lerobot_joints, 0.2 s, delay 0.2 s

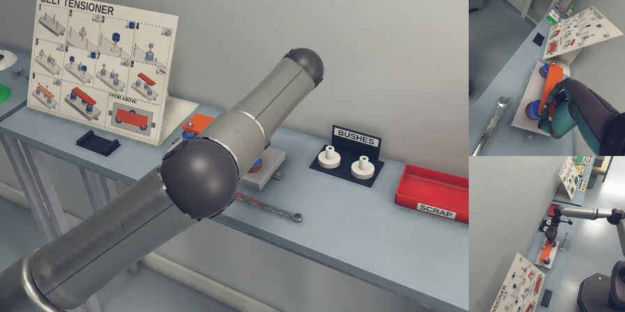R joints 44 59 60 59 -12 78 -84, 625 -72 959, 0 -1 -100, 14 99 -1, 8, tips 18 30 107, 18 61 108, 6 45 63, -10 42 56, -22 42 51. Torso joints 606. Base. Camera -100 -523 1641, 63 43 -64, 52 -85 -6
{"j1.pos": 44.4, "j2.pos": 58.6, "j3.pos": 60.2, "j4.pos": 59.3, "j5.pos": -11.8, "j6.pos": 77.7, "j7.pos": -83.7, "grip.pos": 8, "thumb_x.pos": 18.4, "thumb_y.pos": 30.1, "thumb_z.pos": 106.8, "index_x.pos": 17.9, "index_y.pos": 61.2, "index_z.pos": 107.7, "middle_x.pos": 6.4, "middle_y.pos": 45.3, "middle_z.pos": 62.9, "ring_x.pos": -9.8, "ring_y.pos": 41.6, "ring_z.pos": 56.3, "little_x.pos": -21.7, "little_y.pos": 41.6, "little_z.pos": 51.1, "t1.pos": 606.2, "forward.pos": 0.0, "left.pos": 0.0, "turn_left.pos": 0.0}

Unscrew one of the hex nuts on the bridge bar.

{"j1.pos": 47.8, "j2.pos": 37.7, "j3.pos": 46.7, "j4.pos": 86.9, "j5.pos": -5.2, "j6.pos": 35.4, "j7.pos": -38.0, "grip.pos": 10, "thumb_x.pos": 18.4, "thumb_y.pos": 29.6, "thumb_z.pos": 107.1, "index_x.pos": 17.8, "index_y.pos": 62.8, "index_z.pos": 107.7, "middle_x.pos": 6.4, "middle_y.pos": 43.5, "middle_z.pos": 72.3, "ring_x.pos": -9.8, "ring_y.pos": 40.6, "ring_z.pos": 62.3, "little_x.pos": -21.3, "little_y.pos": 38.9, "little_z.pos": 55.3, "t1.pos": 606.2, "forward.pos": -0.1, "left.pos": 0.0, "turn_left.pos": 0.0}
